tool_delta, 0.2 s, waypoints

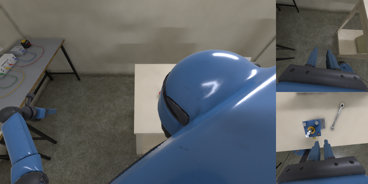R 566 657 481, 0 100 0, 100 0 8, 17. L -521 669 380, 9 82 56, 99 0 -16, 30. Base. Head -48 52. Camera 876, 0 79 62, 100 0 0

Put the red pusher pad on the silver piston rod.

R523479482500500461540 L499500500 B500500500 E500500
